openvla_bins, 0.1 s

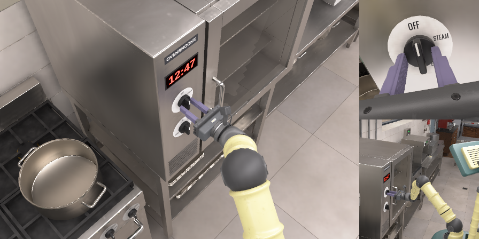R 28 -44 1243, -71 -57 41, 70 -59 39, 35. Camera 1447, -2 -57 -82

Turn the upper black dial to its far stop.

129 127 128 128 128 128 63
